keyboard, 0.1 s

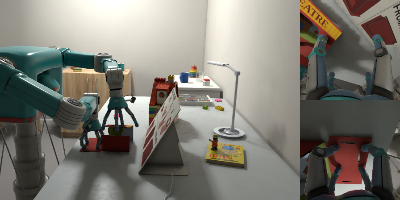R -261 523 1260, 0 100 0, -69 0 72, 72, tips 0 -43 123, 43 0 123, 0 42 123, -43 0 123. L -121 398 1162, 12 97 -21, 99 -13 -4, 126, tips 0 73 123, 73 0 123, 0 -73 123, -73 0 123. Base. Camera 538, 0 23 97, 100 -2 0

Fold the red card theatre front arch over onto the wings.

R> x1 L> f3 s1
